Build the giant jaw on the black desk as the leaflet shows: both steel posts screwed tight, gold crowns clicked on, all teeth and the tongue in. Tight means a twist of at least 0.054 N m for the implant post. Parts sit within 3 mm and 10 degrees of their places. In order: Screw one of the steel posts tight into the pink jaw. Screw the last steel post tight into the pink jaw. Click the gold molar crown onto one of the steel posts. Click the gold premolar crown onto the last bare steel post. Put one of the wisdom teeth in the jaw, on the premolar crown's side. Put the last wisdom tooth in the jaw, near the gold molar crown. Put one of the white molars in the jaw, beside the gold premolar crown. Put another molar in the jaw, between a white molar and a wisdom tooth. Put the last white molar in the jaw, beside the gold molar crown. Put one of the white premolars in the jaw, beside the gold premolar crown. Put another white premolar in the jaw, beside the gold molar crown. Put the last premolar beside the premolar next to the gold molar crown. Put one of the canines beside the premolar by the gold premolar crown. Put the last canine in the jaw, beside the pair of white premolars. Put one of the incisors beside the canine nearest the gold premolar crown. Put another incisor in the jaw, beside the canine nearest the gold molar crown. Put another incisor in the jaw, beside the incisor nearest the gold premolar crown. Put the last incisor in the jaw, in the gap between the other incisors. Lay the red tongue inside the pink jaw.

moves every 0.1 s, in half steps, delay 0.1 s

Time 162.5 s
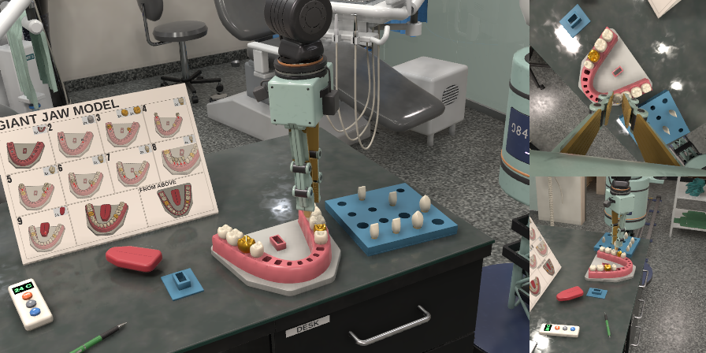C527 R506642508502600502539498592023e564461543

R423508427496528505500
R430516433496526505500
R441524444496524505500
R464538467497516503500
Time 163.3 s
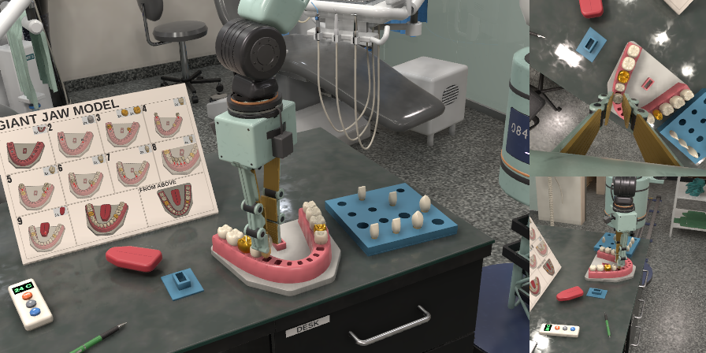C527 R488651490500600500560500580023e554479533

hold
hold
hold
R500504500
R500508500
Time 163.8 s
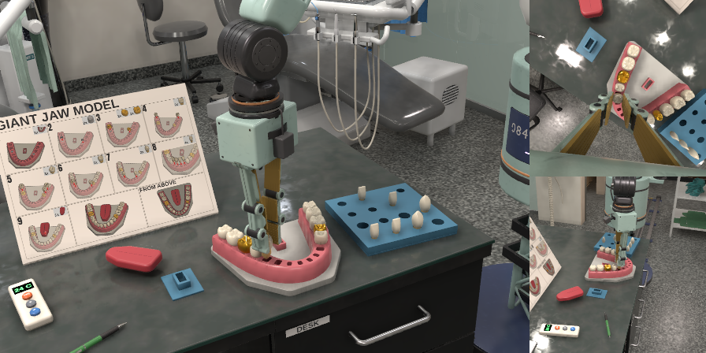C527 R488651491500600500560500580023e554478533

R500510500
R501510502
R501512502
R500512500
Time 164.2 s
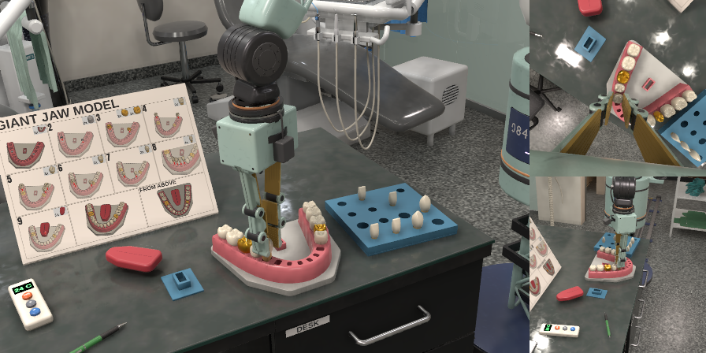C527 R488653491500600500560500580023e553480532

R500512500
R500512500
R500514500
R500512500
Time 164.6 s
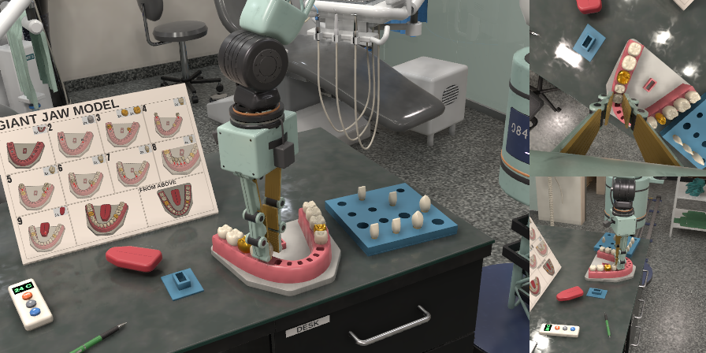C527 R488656491500600500560500580023e552481532

R500512500
hold
hold
R500500500
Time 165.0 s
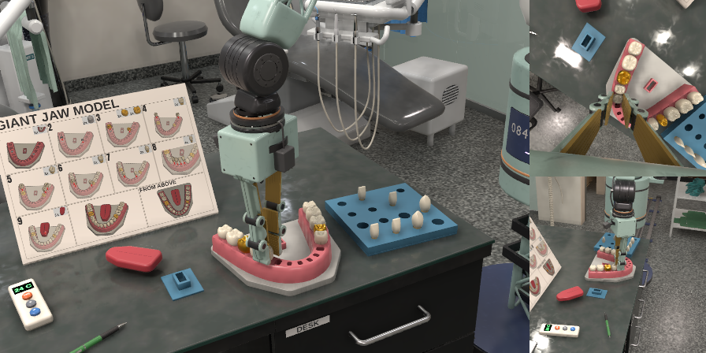C527 R488657491500600500560500580023e552482531

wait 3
R500500500500500500514
R500500500500500500509
hold
hold
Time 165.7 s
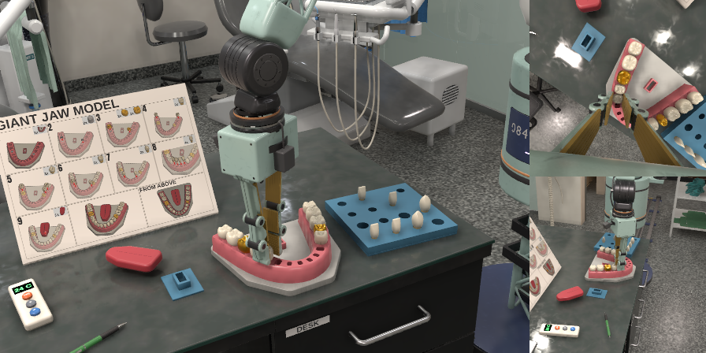C527 R488657491500600500560500580030e552482531

R500494500
R500474500
R509454505500496500500
R543456518500484500500
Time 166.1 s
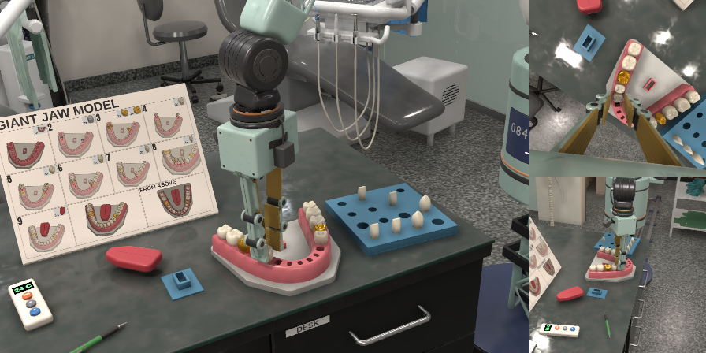C527 R488654491500600500559500580032e552481532

R578472532500470500500
R603488541502462501500
R608492545502462499500
R610496545503462497500
